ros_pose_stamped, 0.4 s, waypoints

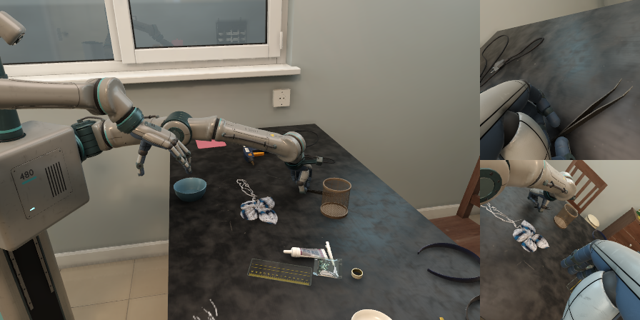R 416 120 223, 0 0 -100, 82 58 0, 93, tips 15 -10 122, 21 103 119, 4 105 123, -13 105 119, -28 101 98. L 692 515 2, 11 -6 -99, -2 -100 6, 2, tips 17 -32 104, 18 -63 104, 6 -37 87, -9 -31 79, -19 -32 71. Camera 890 -504 596, -36 83 -42, 92 39 -2
right_pose: {position: {x: 0.4160, y: 0.1196, z: 0.2230}, orientation: {x: 0.460, y: 0.888, z: 0.000, w: 0.000}}
right_gripper: {position: 0.0931}
right_thumb: {thumb_x: 0.0148, thumb_y: -0.0097, thumb_z: 0.1220}
right_index: {index_x: 0.0213, index_y: 0.1034, index_z: 0.1191}
right_middle: {middle_x: 0.0039, middle_y: 0.1051, middle_z: 0.1229}
right_ring: {ring_x: -0.0126, ring_y: 0.1054, ring_z: 0.1195}
right_little: {little_x: -0.0284, little_y: 0.1015, little_z: 0.0984}
left_pose: {position: {x: 0.6924, y: 0.5154, z: 0.0017}, orientation: {x: 0.998, y: -0.009, z: 0.057, w: 0.032}}
left_gripper: {position: 0.0023}
left_thumb: {thumb_x: 0.0173, thumb_y: -0.0325, thumb_z: 0.1038}
left_index: {index_x: 0.0184, index_y: -0.0630, index_z: 0.1042}
left_middle: {middle_x: 0.0063, middle_y: -0.0365, middle_z: 0.0872}
left_ring: {ring_x: -0.0091, ring_y: -0.0312, ring_z: 0.0785}
left_little: {little_x: -0.0185, little_y: -0.0318, little_z: 0.0706}

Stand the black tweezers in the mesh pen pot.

right_pose: {position: {x: 0.4158, y: 0.1196, z: 0.2230}, orientation: {x: 0.459, y: 0.888, z: 0.000, w: 0.000}}
left_pose: {position: {x: 0.6923, y: 0.5155, z: -0.0073}, orientation: {x: 0.998, y: -0.009, z: 0.057, w: 0.032}}
left_gripper: {position: 0.0013}
left_thumb: {thumb_x: 0.0173, thumb_y: -0.0349, thumb_z: 0.1038}
left_index: {index_x: 0.0180, index_y: -0.0613, index_z: 0.1049}
left_middle: {middle_x: 0.0063, middle_y: -0.0364, middle_z: 0.0872}
left_ring: {ring_x: -0.0093, ring_y: -0.0312, ring_z: 0.0783}
left_little: {little_x: -0.0181, little_y: -0.0322, little_z: 0.0711}
